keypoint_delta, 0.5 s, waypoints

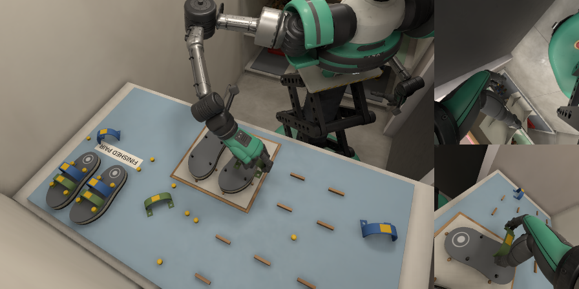R 28 654 399, 0 100 1, 88 1 -48, 75, tips 15 4 125, 23 96 127, 6 94 125, -10 42 56, -22 42 51. L 663 943 872, -37 61 70, -82 -57 7, 96, tips 15 12 123, 21 -106 124, 4 -106 125, -13 -107 122, -28 -104 102. Base. Camera 1596, -8 81 58, 99 10 0

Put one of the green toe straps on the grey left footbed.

R465523506513500493486500506t499512500i500499500m500488499r500500500l501500500 L500500500 B500500500
